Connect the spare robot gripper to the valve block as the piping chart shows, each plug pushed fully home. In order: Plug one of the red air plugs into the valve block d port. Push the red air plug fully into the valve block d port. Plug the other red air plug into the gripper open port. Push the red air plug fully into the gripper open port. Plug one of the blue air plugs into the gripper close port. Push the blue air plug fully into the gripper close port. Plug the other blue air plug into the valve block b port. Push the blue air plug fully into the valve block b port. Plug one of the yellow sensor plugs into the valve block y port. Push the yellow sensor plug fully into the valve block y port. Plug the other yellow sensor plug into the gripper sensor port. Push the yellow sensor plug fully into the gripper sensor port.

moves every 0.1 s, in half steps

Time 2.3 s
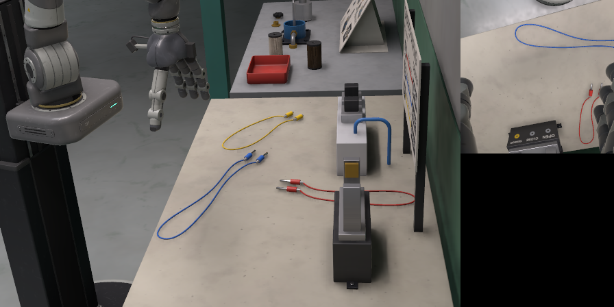C526 R455654640500600500543500590152t500408676i530590678m500590678r470590678e383553700

hold
B505500497
B517500488
B533499478
B545499469
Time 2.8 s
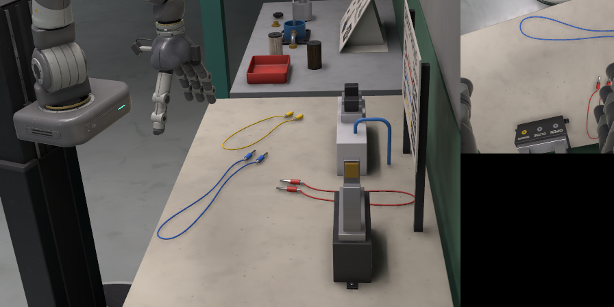C526 R460654631500600500547500588152t500408676i530590678m500590678r470590678e388553696

R503502495 B551499466
B550498466
B543499470
B531499480
B515500490
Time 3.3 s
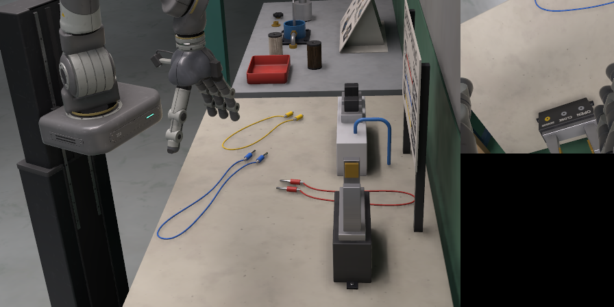C526 R470654609500600500556500583152t500408676i530590678m500590678r470590678e407553680

R497498505
hold
hold
hold
hold
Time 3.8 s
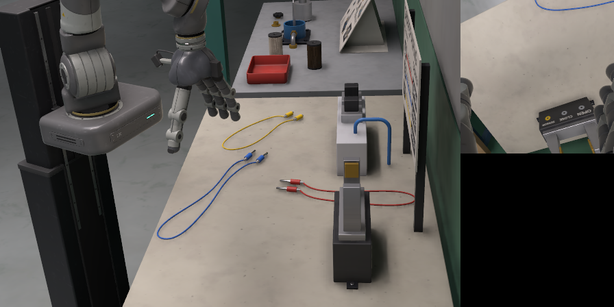C526 R470654610500600500556500583152t500408676i530590678m500590678r470590678e407553680

hold
Ri500501499r500501499
Ri500509496r500509496
Ri500517491r500517491
Ri500526485r500526485
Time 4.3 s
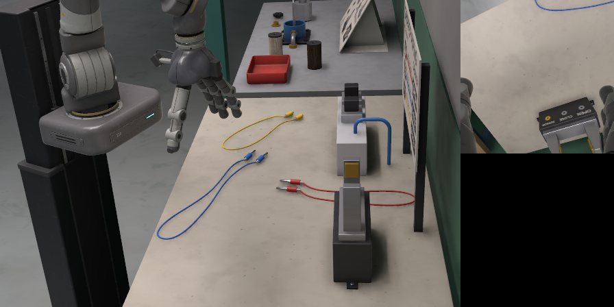C526 R469654610500600500556500583152t500408676i530602672m500590678r470602672e407553680

Ri500521487r500521487
Ri500515490r500515490
Ri500510492r500510492
hold
hold
R501502503t500507500m500494500
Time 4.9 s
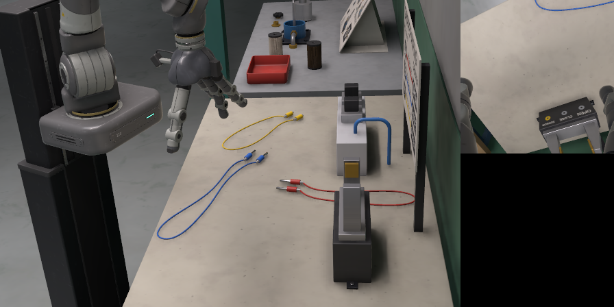C526 R469654610500600500556500583152t500408676i530623659m500590678r470623659e407553680

R506506505502500501500t500512500m500488500
R513512514503498504500t500511500m500489500
R521520520503496506500t500509499m500490499
R528528528505494507500t500507499m500490499
R533530531505494507500t500507500m500489500
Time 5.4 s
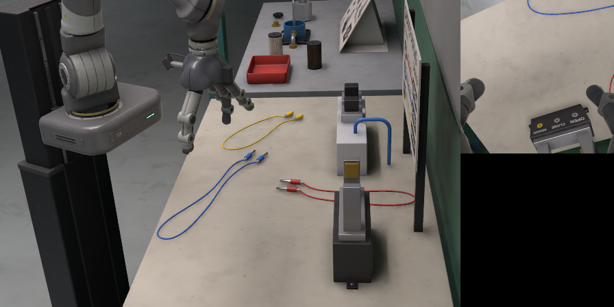C526 R475659616495600503553500585124t500423676i530623659m500571678r470623659e410554677

R534532534504496509500t500507500m500488500
R534530534504496509500t500507500m500488500
R532532533505494507500t500508500m500488500
R532532533508494506500t500508499m500488500
R532530533507494508500t500508499m500488499
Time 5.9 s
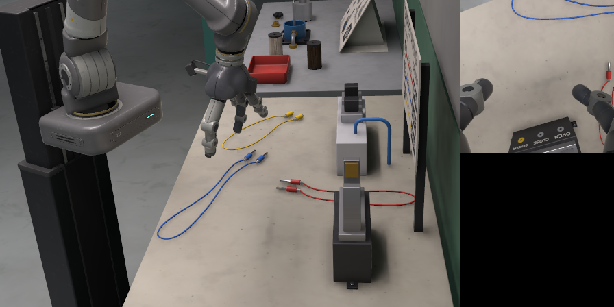C526 R483668625487599508549500587095t500434676i530623659m500553678r470623659e418557671

R533530531505494507500t500509500m500488494
R534532534505494507500t500509500m500488488
R532532533505496507500t500510500m500487484
R532532533507496508500t500510500m500489488
R532532533508494506500t500510499m500489494
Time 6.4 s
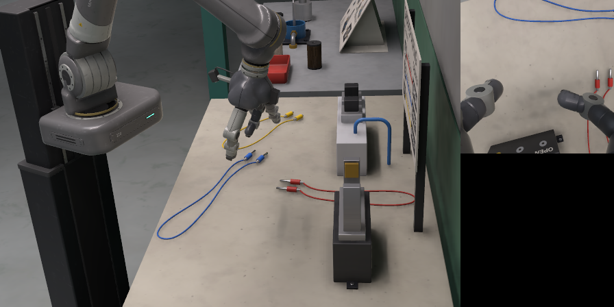C526 R491676634479597512546499589064t500445676i530623659m500533662r470623659e428562665

R533532531506494505500t500512491m500490498
R532532533505496507500t500512487m500495500
R534530534507496508500t500512484m500495500
R534532534508494506500t500511489m500496500
R532532533508494506500t500508494m500496500r500502498
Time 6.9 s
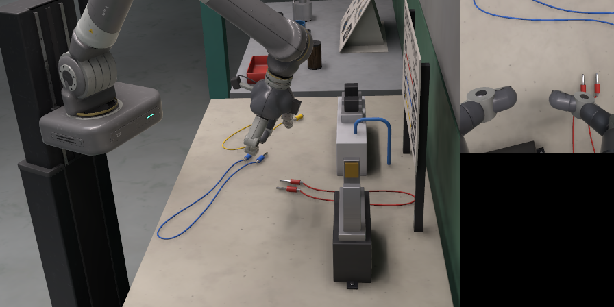C526 R501685644470594517541496591033t500466658i530623659m500523660r470623659e440569660

R531532532506496505500t500506499
R532532533506496505500t500505500
R532532533508494506500t500506501
R534532534508494506500t500503500i500502498m500497499
R534532534507496508500t500506498i500499501m500490496r500499500
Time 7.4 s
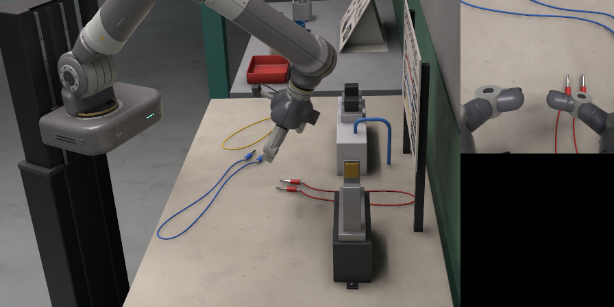C526 R510694653463590522537493593023t500473658i530622659m500520660r470622660e452579657

R532532533507496508500t500501500i500502498m500499500r500503497
R532532533508496506500t500506498i500500499m500494497r500501499
R532532533506496505500t500502501i500503497m500506502r500505496
R532532533506494505500i500505496m500505502r500505496
R532532533508496506500i500503497
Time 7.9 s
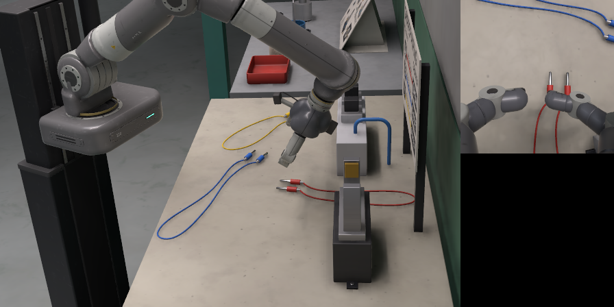C526 R519703663455586526533489594019t500477658i530623659m500520660r470623659e464592657

R532536533508496506500i500503497r500503497
R532542530508496506500
R530548529507496504500
R524550524505496503500i500501499
R514548516504498502500
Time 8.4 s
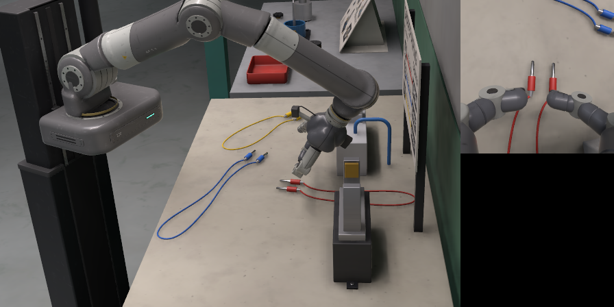C526 R526715671449581529530485594020t500477658i530624657m500521660r470625657e476607658

R507540508502500501500
R504528502
R500516500
R500508500
hold
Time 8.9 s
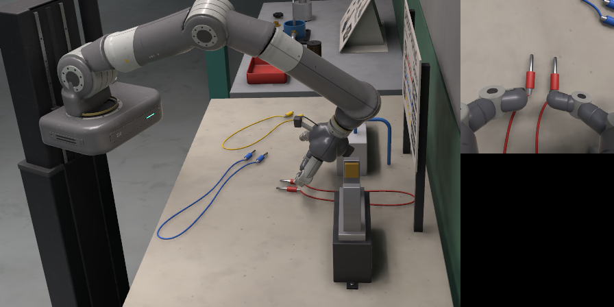C526 R527721671449581530530485594020t500477658i530625657m500521660r470625657e478613658

R500500500
hold
hold
R489512503
R479524505
R477532506
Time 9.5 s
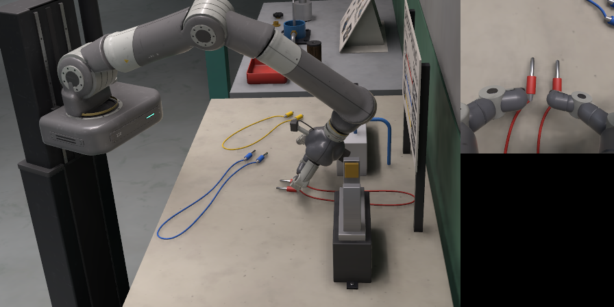C526 R524724672449581530530485594020t500477658i530625657m500521660r470625657e478612658

R484534505
R492534503
R497528501
R498520499500502500500
R500516500
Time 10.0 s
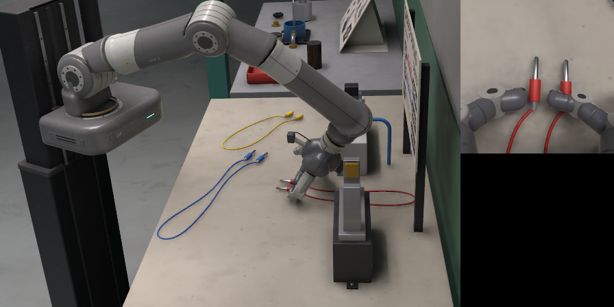C526 R522732673449581530531485594020t500477658i530625657m500521660r470625657e479616656

hold
Rt500504501m500496500
Rt500504501m500495500
Rm500495500
Rt500503501m500495500
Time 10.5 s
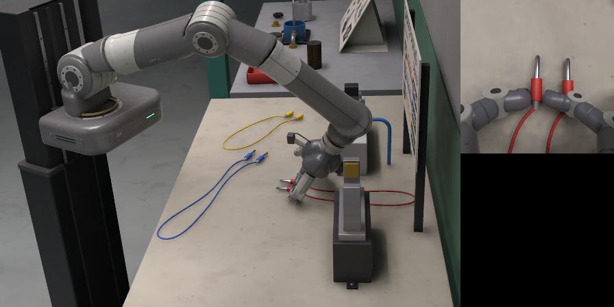C526 R522732672450581530532485594012t500481657i530625657m500517660r470625657e479616656

Rt500503501m500495500
R499504502t500503500m500495500
Rt500504500m500495500
Rt500502499i500499501m500495497r500499501
Ri500496503r500496503
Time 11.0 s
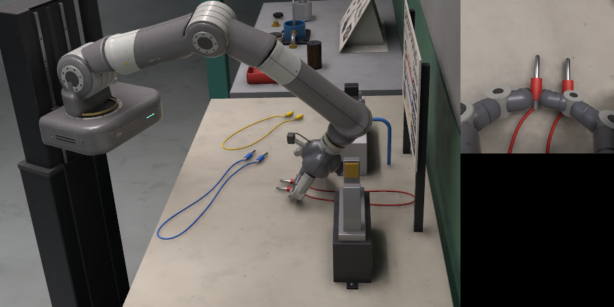C526 R522732672450581530531485594006t500483658i530624657m500512661r470624657e479616656

R499498502t500504498i500494505m500492496r500494505
R499490502i500494505m500492496r500493505
R499482502t500505498i500495504m500491496r500495504
R500476500t500506497i500494505m500491495r500495504
R500470500i500493505m500490495r500494504
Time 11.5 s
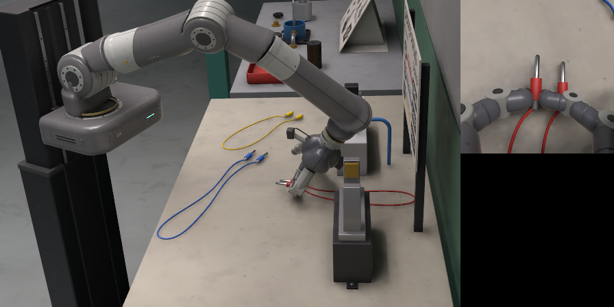C526 R522728673450581530531485594006t500483658i530615664m500512661r470615664e478614657

R500466500t500507497i500492505m500489494r500492505
R500462500t500507496i500492505m500488493r500492505
R500462500t500508496i500492505r500494504
R500468500i500493504m500487492r500494504
R498476499t500509495i500492504m500486492r500493504
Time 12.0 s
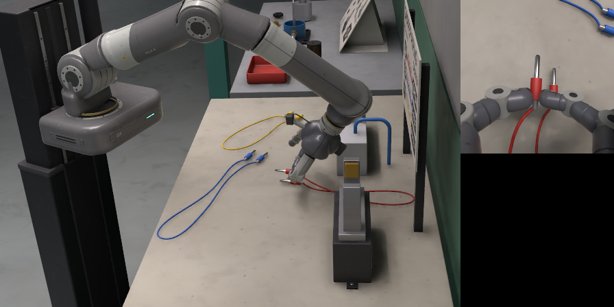C526 R522719673450581530531485594006t500483658i530603672m500512661r470605671e475608657

R498488499i500492504r500492504
R500496500i500494503r500492504
hold
Ri500497501r500496502
hold
R498498504498504499500
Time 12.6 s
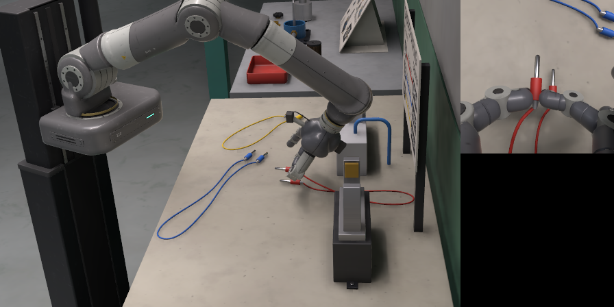C526 R522718673450581530531485594006t500483658i530595676m500512661r470595676e475607657

R498496508494508499500
R494492520484522496500
R488490532473536495500t500510495m500484491
R484484544466546491500t500511494m500482489
R485482551463554489500t500513492m500479486
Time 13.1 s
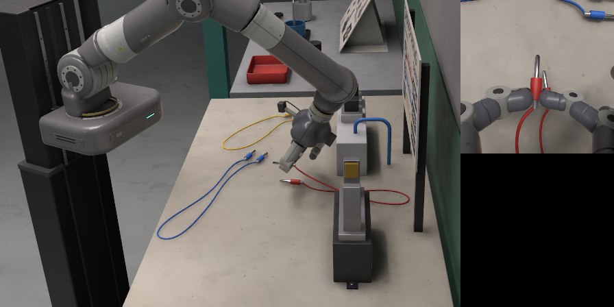C526 R520716679460588526554500584006t500483658i530595676m500512661r470595676e469594663

R486482552464560486500t500514491m500478485
R486484552465560484500t500515491i500501500m500476484r500501500
R487486550467560481500i500502500r500502499
R492488550470560480500t500516490i500503499m500475483r500502499
R495490545473558479500r500502499
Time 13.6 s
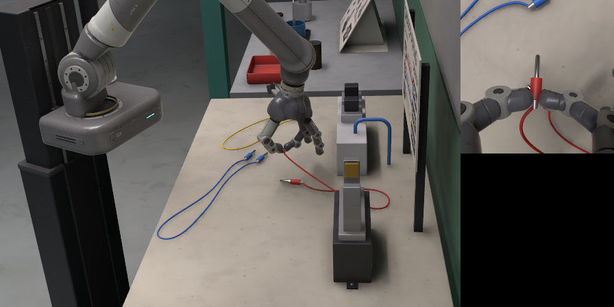C526 R517713693487599511592508539006t500483658i530597675m500512661r470596675e457574682

R498492542476554476500m500474482
R499492540480550478500
R499494536483546480500t500517489i500499501m500473481r500499500
R501498532486542479500t500518488i500498501m500472480r500499501
R504500531486538479500
